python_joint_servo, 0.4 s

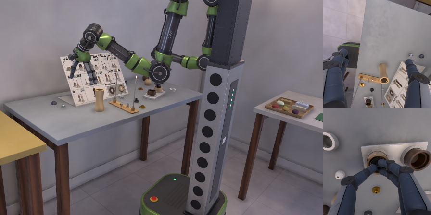R joints -3 -7 104 -36 -93 -100, 422 -257 72, -4 6 -100, -17 98 6, 3, tips 0 -10 145, 12 11 146, -12 11 146. L joints 39 3 120 24 -89 148, 438 449 229, 0 0 -100, 100 0 0, 126, tips 0 75 145, 12 -74 147, -12 -74 147. Torso joints 732. Base. Camera -554 1397 605, 46 -82 -35, -85 -52 9
right.servo_j([-0.058, -0.121, 1.807, -0.633, -1.615, -1.745])
right.gripper.move(0.003)
right.move_thumb(0.000, -0.010, 0.145)
right.move_index(0.012, 0.011, 0.146)
right.move_middle(-0.012, 0.011, 0.146)
left.servo_j([0.672, 0.049, 2.089, 0.411, -1.560, 2.587])
left.gripper.move(0.126)
left.move_thumb(0.000, 0.075, 0.145)
left.move_index(0.012, -0.074, 0.147)
left.move_middle(-0.012, -0.074, 0.147)
torso.move(0.732)
base.move(0.000, 0.000, 0.000)

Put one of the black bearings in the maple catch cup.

right.servo_j([-0.056, -0.124, 1.787, -0.629, -1.591, -1.730])
right.gripper.move(0.000)
right.move_thumb(0.000, -0.007, 0.144)
right.move_index(0.012, 0.008, 0.145)
right.move_middle(-0.012, 0.008, 0.145)
